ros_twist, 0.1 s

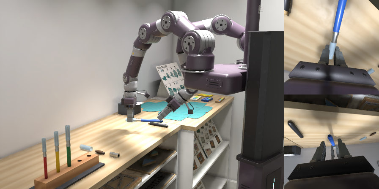R 380 81 963, 54 45 -71, -64 77 0, 40. L 504 184 938, -1 0 -100, -65 76 1, 19. Base. Camera -739 1174 1396, 74 -64 -20, -65 -76 0

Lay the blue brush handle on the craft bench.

right_twist: {linear: {x: 0.034, y: 0.034, z: -0.046}, angular: {x: 0.00, y: 0.00, z: 0.00}}
right_gripper: {position: 0.040}
left_twist: {linear: {x: 0.000, y: 0.000, z: 0.000}, angular: {x: 0.00, y: 0.00, z: 0.00}}
left_gripper: {position: 0.015}
cmd_vel: {linear: {x: 0.000, y: 0.000}, angular: {z: 0.00}}
